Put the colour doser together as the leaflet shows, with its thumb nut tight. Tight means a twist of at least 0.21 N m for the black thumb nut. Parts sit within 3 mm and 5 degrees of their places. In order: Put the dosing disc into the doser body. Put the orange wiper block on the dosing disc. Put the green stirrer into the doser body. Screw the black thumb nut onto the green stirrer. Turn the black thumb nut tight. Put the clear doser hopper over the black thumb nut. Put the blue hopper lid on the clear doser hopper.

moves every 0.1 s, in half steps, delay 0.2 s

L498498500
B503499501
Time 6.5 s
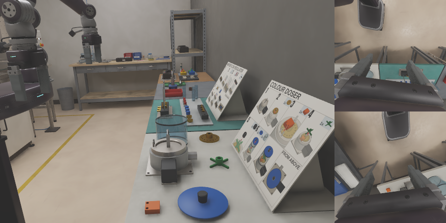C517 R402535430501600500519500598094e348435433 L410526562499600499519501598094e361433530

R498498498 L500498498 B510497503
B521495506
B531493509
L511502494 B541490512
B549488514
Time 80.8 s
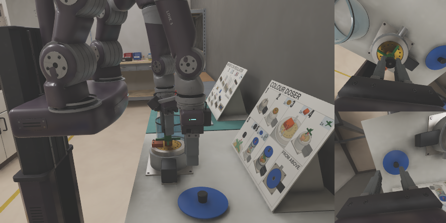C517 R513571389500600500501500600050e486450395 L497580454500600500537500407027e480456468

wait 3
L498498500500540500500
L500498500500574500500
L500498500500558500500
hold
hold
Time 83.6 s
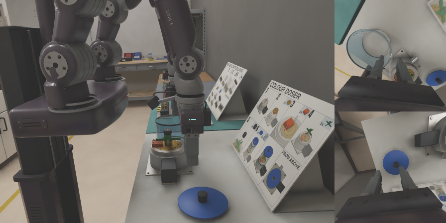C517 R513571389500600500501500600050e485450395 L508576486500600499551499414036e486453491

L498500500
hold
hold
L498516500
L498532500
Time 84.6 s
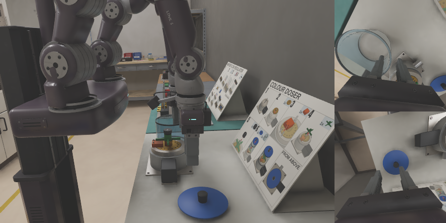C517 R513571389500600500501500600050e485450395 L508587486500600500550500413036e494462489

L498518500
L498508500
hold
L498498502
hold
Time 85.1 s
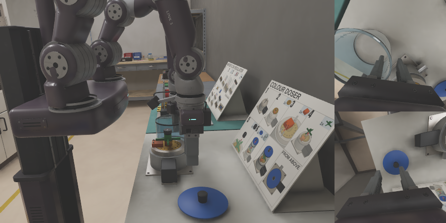C517 R513571389500600500501500600050e485450395 L508592486500600500550500413036e497466488

hold
L498498500500500500464
hold
hold
L498500500
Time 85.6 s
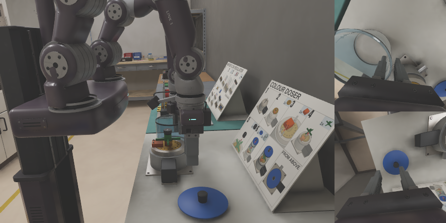C517 R513571389500600500501500600050e485450395 L508592486500600500550500413008e497466489

L498496500
L498476500
L497452496
L498426484500504500500
L498408472500508502500
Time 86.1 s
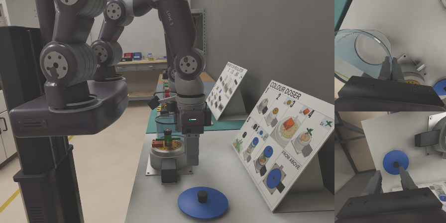C517 R513571389500600500501500600050e485450395 L508589486500600500550499413008e496464489

L498404458500510502500
L499408448500510500500
L498412440500508500500
L497418434
L493432422500498500500
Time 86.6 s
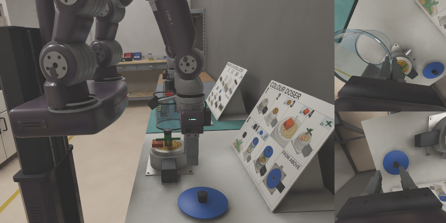C517 R513571389500600500501500600050e486450395 L508563474501600500544500410008e476445486

L489448411498494500500
L486478403498492500500
L486508403498490502500
L486538413
L488554431498496500500
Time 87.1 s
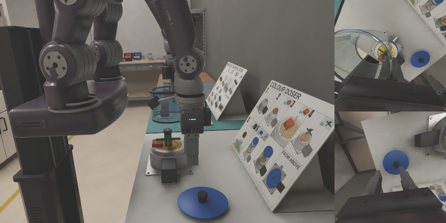C517 R513571389500600500501500600050e486450395 L506554450500600500549500413008e470444477

L492546459
L496528482
L497514496
L496508501
L496504501
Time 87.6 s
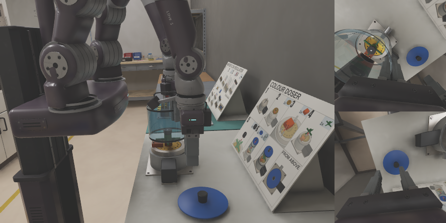C517 R513571389500600500501500600050e485450395 L505565440500600499550499414008e475450468

L498502502
L498500502
hold
hold
hold
hold
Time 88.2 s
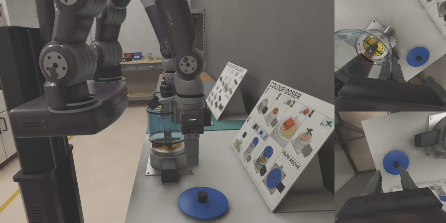C517 R513571389500600500501500600050e485450395 L505566440500600499550499414008e476451468

hold
L499498504
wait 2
L496496503502500500500
hold
L499498504
L499502506504500501500
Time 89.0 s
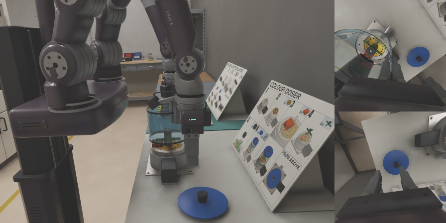C517 R513571389500600500501500600050e485450395 L505566440500600500550500414008e475451468

L499502508
L499502504504500499500
L496506503
L496510503
L498514502
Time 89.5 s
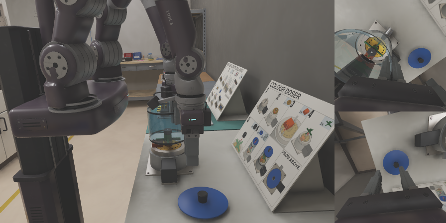C517 R513571389500600500501500600050e485450395 L505567441500600502550502414008e476452466

L498518502
L498520502
L498518502
L496516503
L496516503
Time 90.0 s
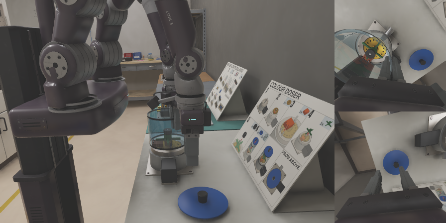C517 R513571389500600500501500600050e485450395 L505572441500600502550502414008e478455465

L498516502
L498514502
L498510502
hold
hold
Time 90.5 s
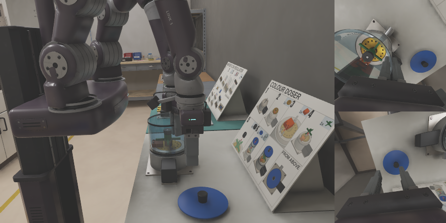C517 R513571389500600500501500600050e485450395 L505577441500600502550502414008e481458463

hold
L496500503500500498540
L498500502500500498540
L498500502500500500521
hold
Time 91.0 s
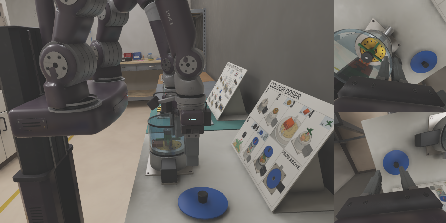C517 R513571389500600500501500600050e485450395 L505577441500600502550502414044e481458462

R503508504 L498484502
R507522509500504500500 L498460502
R516542516500508500500 L497438506498496500500
R525562521498510498500 L496426517498488500500
R527572522498510498500 L498436541498464500500
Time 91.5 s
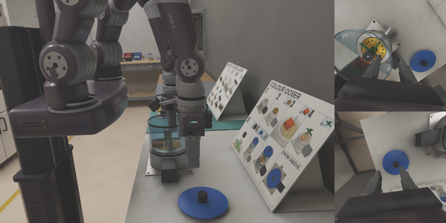C517 R514573390500600500503500600050e488452395 L505574441500600502551502414050e479456464

R525572523500510498500 L496462575498434500500
R517556518500508498500 L494484600498410500500
R508534511 L494494612500400500500
R503516504 L492498616500394502500
R498508500 L492502612500394502500
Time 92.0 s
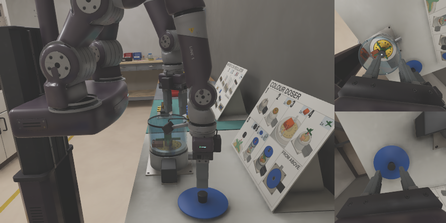C517 R521592395499600499512501599050e502469398 L504561458500600499588499452050e472444481

R498504500 L493510610502394502500
R498502502 L495516606502392500500
R498502502e510500499 L494522604502392500500e504502526
R498500500 L492526602502392502500e517516546
L492530600502392502500e525518549
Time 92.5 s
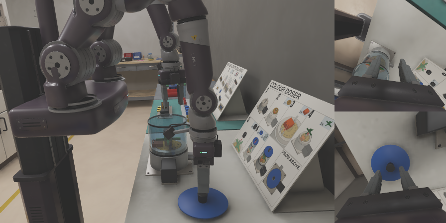C517 R521594395500600500511500599050e503470398 L503563484500600498593500537050e472443492

L494530598502394500500e525520551
L492528586502404500500e523520549
L493522568502426500500e518518540
L494514545502452500500e512512527
L497506521502478500500e506506511
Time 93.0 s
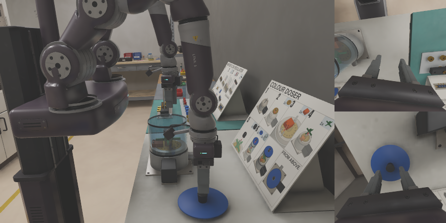C517 R521594395500600499512501599050e504470398 L501571510500600498516501599050e478448508

Le504502501
L498498500
L498498500502500500500
hold
hold
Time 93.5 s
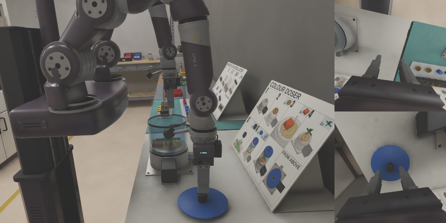C517 R521594395500600499512501599050e504470398 L501572514500600499501501600050e479449509

hold
hold
hold
L498498498
hold
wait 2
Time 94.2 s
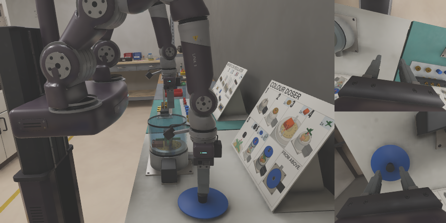C517 R521594395500600499512501599050e504470398 L501572514500600500501500600050e479449509

R498514500
R496530501502502500500
R496538501
R496538501
R496530501
R498516500
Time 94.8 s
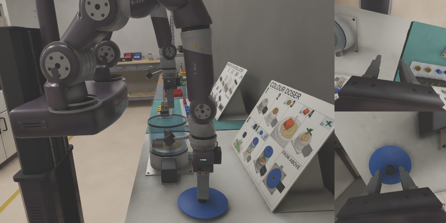C517 R521601395500600500512500599050e507477397 L501572514500600500501500600050e479449509

R498504500
hold
hold
hold
R498500500500500500465
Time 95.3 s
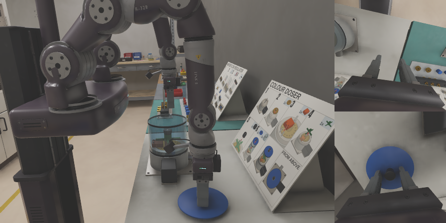C517 R521604395500600500512500599050e508479397 L501572514500600500501500600050e479449509

hold
hold
hold
R498486498
R498462500
R497436508
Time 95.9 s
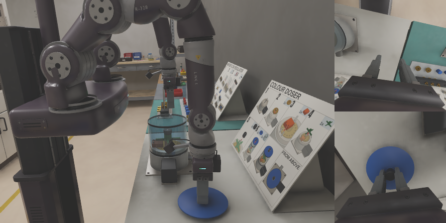C517 R521604396500600500512500599027e508479397 L501572514500600500501500600050e479449509

R493412523
R487400534
R484400543500502502500
R483404549
R483404551500502502500
